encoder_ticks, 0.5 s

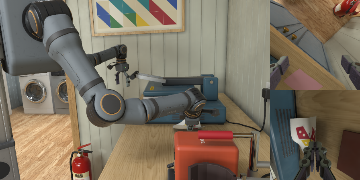R joints 10 29 78 66 -63 30, 582 -294 37, 50 50 -71, -50 -50 -71, 1. L joints 52 10 51 6 -103 -6, 640 307 131, 0 0 -100, 0 100 0, 106. Torso joints 794. Camera -133 -893 400, 57 79 -21, 80 -59 -5
2164,2380,2940,2804,1327,2392,1,2635,2161,2627,2119,878,1975,106,794

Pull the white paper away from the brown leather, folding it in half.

2163,2388,2956,2805,1320,2408,0,2640,2162,2637,2119,863,1976,106,838
